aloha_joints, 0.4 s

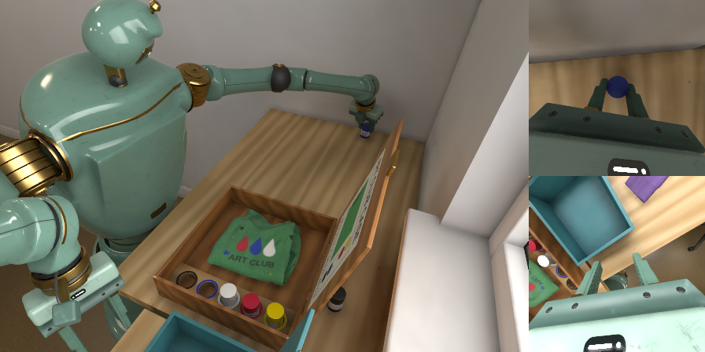R joints 143 78 -111 130 -123 110 28, 447 -345 163, 23 -5 -97, -22 -97 0, 55. L joints 83 68 -61 57 85 -96 -84, 543 708 45, 8 43 -90, 98 -19 0, 33. Torso joints 182. Base. Camera 778 -419 672, -40 67 -63, 85 53 1
[1.441, 1.190, -1.072, 0.987, 1.476, -1.677, -1.460, 0.30, 2.488, 1.361, -1.933, 2.276, -2.148, 1.926, 0.495, 0.50, 0.182, 0.000, 0.000, 0.000]

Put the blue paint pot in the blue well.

[1.485, 1.237, -1.043, 1.086, 1.535, -1.792, -1.429, 0.21, 2.488, 1.361, -1.933, 2.277, -2.148, 1.926, 0.496, 0.50, 0.182, 0.000, 0.000, -0.001]
